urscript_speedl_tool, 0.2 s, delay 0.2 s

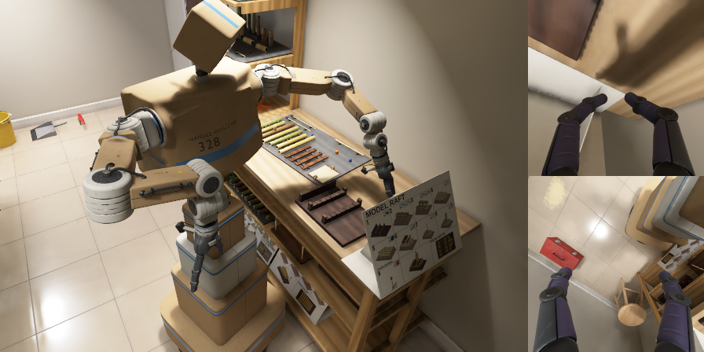R -151 806 649, -6 100 -1, 37 3 93, 126, tips 0 -74 146, 0 74 147. L 513 909 1090, 40 88 -26, 37 10 92, 25, tips 0 21 146, 0 -20 146. Base. Camera 1010, 0 60 80, 100 -1 0

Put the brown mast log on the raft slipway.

speedl(in_tool([-0.002, 0.000, 0.000, 0.00, 0.00, 0.00]), a=5) # right
rq_move(0) # right
set_thumb([0.000, 0.000, 0.000]) # right
set_index([0.000, 0.000, 0.000]) # right
speedl(in_tool([-0.002, -0.001, 0.003, 0.00, 0.00, 0.00]), a=5) # left
rq_move(204) # left
set_thumb([0.000, 0.000, 0.000]) # left
set_index([0.000, 0.000, 0.000]) # left
set_base([-0.034, -0.021, 0.31])
